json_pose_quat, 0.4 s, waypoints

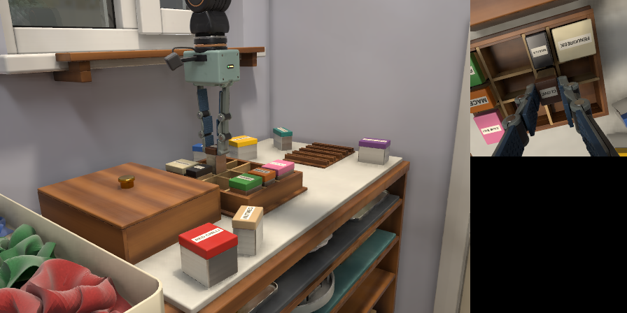R 634 111 895, 0 -1 -100, 100 0 0, 28. Camera 112 670 1080, 62 -74 -27, -77 -64 -3
{"arm": {"position": [0.634, 0.111, 0.895], "rotation": [0.005, 0.708, 0.706, -0.002], "gripper": 0.028}}

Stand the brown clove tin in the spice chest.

{"arm": {"position": [0.635, 0.111, 0.868], "gripper": 0.018}}
